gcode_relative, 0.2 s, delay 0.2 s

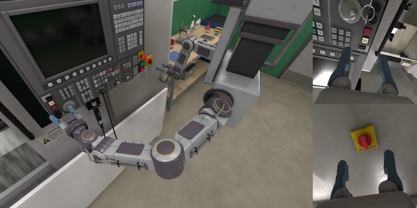R 513 -348 1199, 97 -23 0, 23 97 2, 72. L 560 475 1401, 98 -22 0, 22 98 0, 52. Base. Camera 96 653 1852, 27 -64 -71, -89 -45 6

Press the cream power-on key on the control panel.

T2 G91 G1 X10.0 Y-1.6 Z0.0 A0.0 B0.0 C0.0 S11.9
